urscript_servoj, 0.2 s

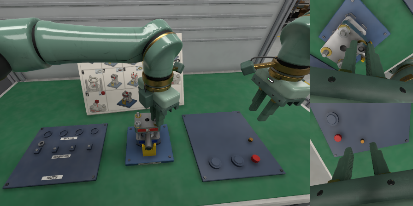R joints 126 59 -105 110 -113 112 -82, 468 -295 142, 0 0 -100, 100 8 0, 30. L joints 116 11 -97 94 -108 103 -5, 462 -8 120, 0 0 -100, -82 -57 0, 16. Torso joints 256. Base. Camera 185 0 430, 75 0 -67, 0 -100 0
servoj([2.1961, 1.0342, -1.8361, 1.9241, -1.9662, 1.9492, -1.4229]) # right
rq_move(186) # right
servoj([2.0296, 0.1933, -1.6864, 1.6427, -1.8768, 1.7977, -0.0955]) # left
rq_move(217) # left
set_torso([0.256])
set_base([0.000, 0.000, 0.0000])

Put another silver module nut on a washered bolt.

servoj([2.1959, 1.0333, -1.8362, 1.9231, -1.9661, 1.9492, -1.4230]) # right
servoj([2.0289, 0.1956, -1.6875, 1.6429, -1.8771, 1.7971, -0.0975]) # left
rq_move(231) # left
set_base([0.000, 0.000, -0.0001])
